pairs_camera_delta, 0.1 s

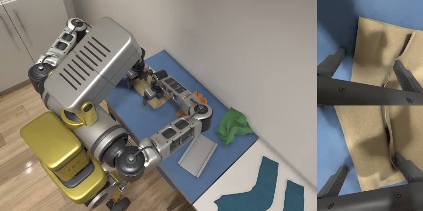R -33 -38 1163, -20 41 89, 77 -50 40, 97. L -115 -125 1205, -8 55 83, 77 -50 40, 97. Base. Camera 1789, 11 -52 -85

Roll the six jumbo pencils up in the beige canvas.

R: position x=+0 y=+0 z=+0 | L: position x=+0 y=+0 z=+0 | base forward=+0 left=+0 turn_left=+0.0
